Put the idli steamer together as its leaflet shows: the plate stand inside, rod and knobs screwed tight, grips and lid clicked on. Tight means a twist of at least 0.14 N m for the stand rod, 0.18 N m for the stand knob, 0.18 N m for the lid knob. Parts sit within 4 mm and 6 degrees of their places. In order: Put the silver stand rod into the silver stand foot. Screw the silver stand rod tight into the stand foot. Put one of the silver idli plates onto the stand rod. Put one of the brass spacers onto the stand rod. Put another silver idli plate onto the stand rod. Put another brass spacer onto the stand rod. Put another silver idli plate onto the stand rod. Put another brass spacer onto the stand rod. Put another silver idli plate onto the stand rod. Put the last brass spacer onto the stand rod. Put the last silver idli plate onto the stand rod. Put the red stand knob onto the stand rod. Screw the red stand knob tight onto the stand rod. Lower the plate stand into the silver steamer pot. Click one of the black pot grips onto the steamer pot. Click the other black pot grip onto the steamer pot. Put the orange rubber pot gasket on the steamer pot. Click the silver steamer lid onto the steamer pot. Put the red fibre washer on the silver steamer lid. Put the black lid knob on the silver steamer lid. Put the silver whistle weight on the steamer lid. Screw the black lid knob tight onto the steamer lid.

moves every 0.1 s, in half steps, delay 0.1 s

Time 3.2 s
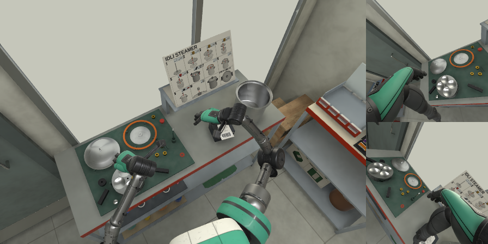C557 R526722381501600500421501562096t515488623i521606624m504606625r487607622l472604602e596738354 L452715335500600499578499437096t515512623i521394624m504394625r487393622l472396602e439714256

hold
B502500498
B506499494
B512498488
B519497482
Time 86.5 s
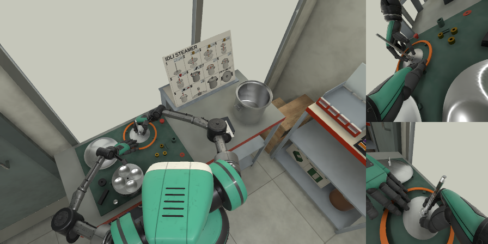C557 R435805425489594467406501534028t515526625i524568626m506569626r490540565l478540559e537751395 L419812388496600493450492414028t556396574i526359600m505346601r483355598l460379588e384753292

R496498498499458502500l501499501
R499500502500470500500m500499500 Li500500499m500504504
R499500502500474500500
R499498502500474500500
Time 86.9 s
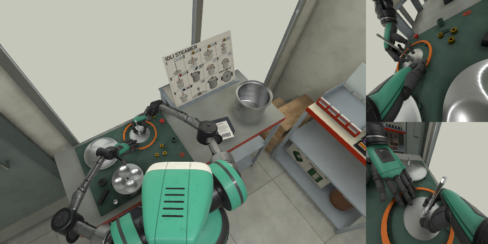C557 R435805425498593464400501508028t515526625i524568626m506568626r490540566l479539560e527751393 L419812388497600493450492414027t556396574i526361602m504347602r483355598l460379588e384753291

R497498501500474500500 Li501496495
R497500501503474499500
R497500503503474499500
R499498502500480500500
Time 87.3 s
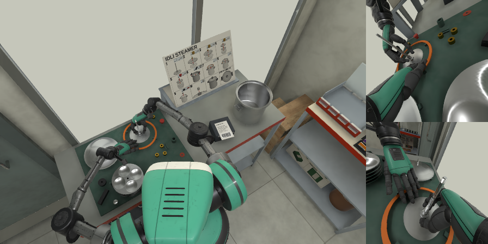C557 R434805425504594465400501491027t515526625i524568626m506568626r490540566l479539560e518749390 L419812388497600493450492414027t556396574i527360601m504347602r483355598l460379588e384753292

R499498497 Li500497496
hold
hold
R502500501
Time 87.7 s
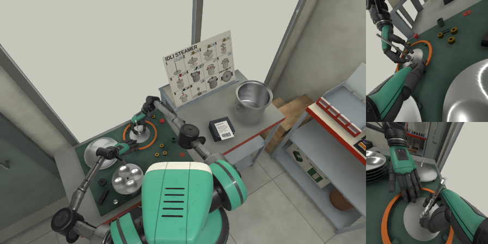C557 R434805425506593465401501484027t515526625i524568626m506568626r490540566l479539560e506746385 L419812388497600493450492414027t556396574i526360601m504347602r483355598l460379588e384753292

hold
hold
R499500502t500506500i500493500m500494500
R499500502501502498500
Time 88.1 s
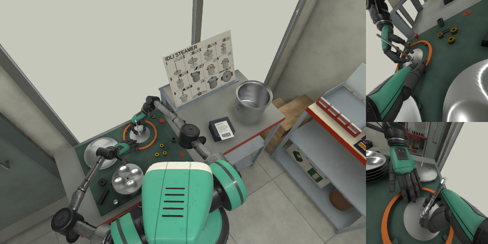C557 R434805425506593465401501485027t515526625i524568626m506568626r490540566l479539560e507746385 L419812388497600493450492414027t556396574i526360601m504347602r483355598l460379588e384753292

R497500501t500506500i500493500m500500499e488494492
R501500503500502500500i500498500m500498499
R501500503500502500500t500504499i499497499m500496499r500500499l500500499 Lm500503505
R498500504500504500500t500506498i499496498m500494499r500500497l500500498e516506509
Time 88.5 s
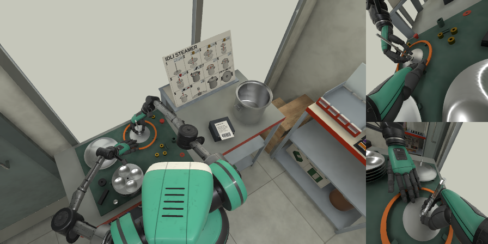C557 R434805425506593465401501486016t515532625i524561626m506565625r490540566l479539560e505745384 L419812388497600493450492414028t556396574i526360601m504346602r483355598l460379588e384753292

R499502502500510500500t501507497i499495498m500494498l501500497e554520527
R503504503500518500500t501508498i499495499m500494498r500500497e582528537 Lm500505505
R505504502500532500500t501509497m499494498r500500497l501500497 Lm500506506
R506504501500544500500t501510497i499494498r500500497 Lm500505505
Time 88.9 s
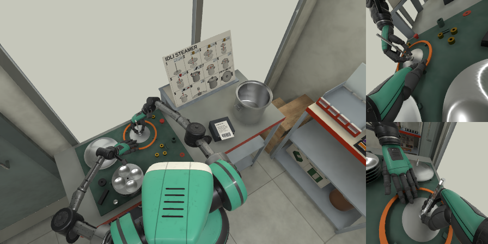C557 R434805425502594465400501499010t515535624i524560626m506560624r490540562l479539556e519750391 L420812388497600493450492414027t556396574i526360601m504347602r483355598l460379587e384753291

R507504499500552500500t501511497i499492498m500497500r500500497l500500498 Lm501503504
R508506497500562500500t501511497i498491497r500501497l500501498
R506506496499568502500i498491497l500501498 Lm501502502
R507508494499568502500r500501498l500501498 Lm501503503l500500499
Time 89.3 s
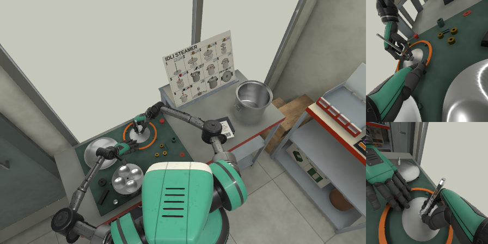C557 R434805425486594469409501541008t514536623i524559626m506559624r490541559l479540553e539751395 L419812388497600493450493414027t556396574i526360601m504347603r483355598l460379587e384753291

R504508495499566502500t504511497r500501498l500501498e544468509 Lm500504504
R505508494500566500500 Lm500502502l500500499
R503510493498566499500 Ll500497496
R502510495497568501500t504509497i498492497r499501499l500501499 Lm500501500
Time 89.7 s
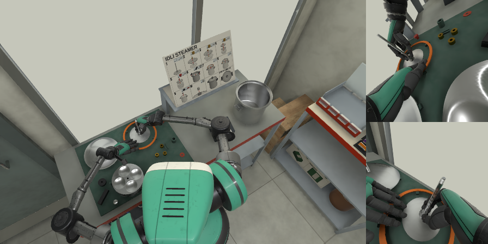C557 R434804424474594478434499575008t514537624i524560626m506559624r490541557l479541552e546746396 L420812388497600494450493414027t556396574i526359601m504348604r483355598l461381590e384752291

R501510494499572502500t504508497i498493497
R501510494500574500500m500498500r499501499 Lm501501499
R498508495498574499500i498491497e452514495
R498508495498574499500t504511496r500501500e440512492 Lm501501499
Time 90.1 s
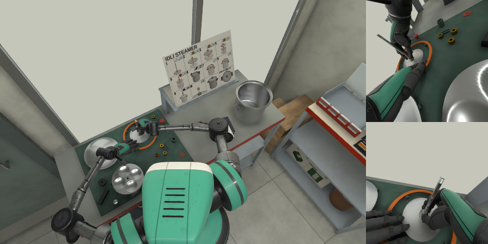C557 R434804424464593495480498598008t515536623i524560625m507559624r490542556l478542551e543749396 L420812388497600493450493414027t556396574i526359601m504347602r483355598l461380588e384753291

R498508495498574499500e429514487 Lm500503501
R496508494498574499500t504512496e423516480 Lm500500499
R495506496499572497500e415514474 Lm500499498
R495506496499572497500 Lm500498498
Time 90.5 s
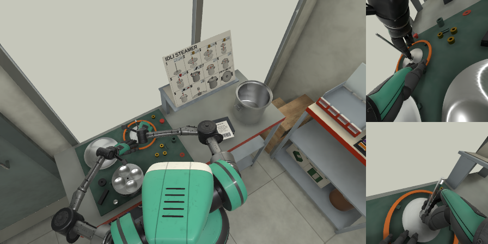C557 R434804424466593513533499594008t515535623i524559625m507559624r490543556l478542551e530751394 L419812388496600492450492414028t556396574i526359601m504346599r483355598l461379588e384753292

R495506498500574500500 Lm500503504l499498497
R494506499500574500500 Lm500504505
R494504499500572500500 Lm500504506
R496504500500550500500
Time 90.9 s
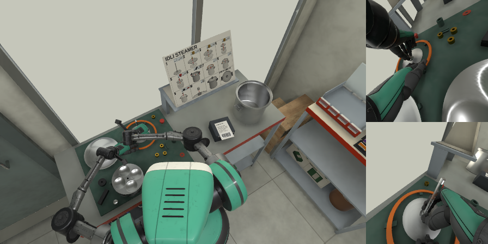C557 R433804424479593530580499560008t514535623i524558625m507559624r490543556l478542551e507753383 L419812388496600492450492414027t556396574i526359601m504347601r483355598l461380588e384752292

Lm500501502
Lm500502503
Lm500503504
Rt505511497i499494498 Lm500504505
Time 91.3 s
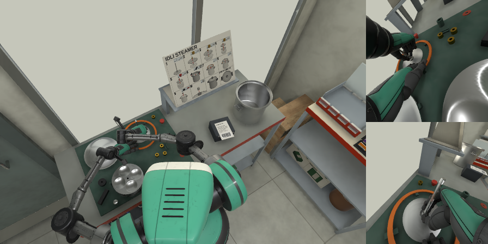C557 R433804424482593532585498553008t514535623i524558625m507559624r490543556l478542551e503753381 L419812388496600493450492414027t556396574i526359601m504347602r483355598l461380588e384752292

Rt502504499i499497499m500499500
R500504500500498500500t500499500i500501500m500501500
R502504505500468500500t500499500e543496531 Lm500503503
R504504506498428499500t500498500i500502500m500503500
R507504508497404501500t500498500i500502500m500504501
